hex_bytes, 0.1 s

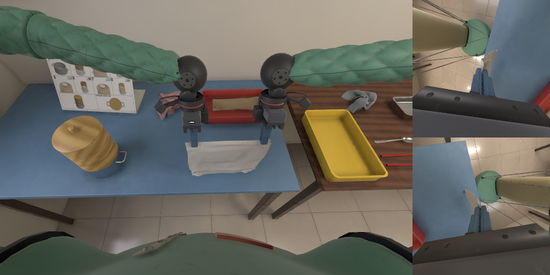R 181 480 322, 0 94 -34, 4 -34 -94, 2. L -38 479 312, 2 94 -34, -3 34 94, 2. Base. Head 0 55. Camera 755, 0 82 57, 100 0 0

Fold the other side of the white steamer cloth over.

800800800800800800FD0800800800800800800FE9800800800800800
